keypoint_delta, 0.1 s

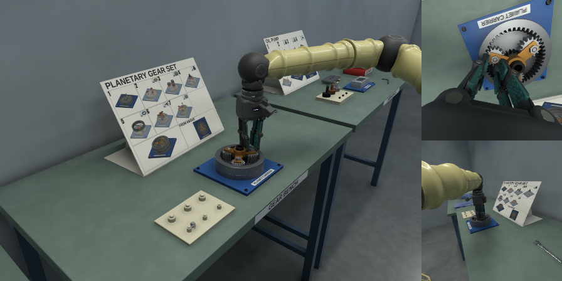R 121 451 900, 1 100 0, -95 1 -31, 21. Base. Camera 530, 0 44 90, 100 0 0

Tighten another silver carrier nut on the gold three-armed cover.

R500500499500500502500500500 B500500500
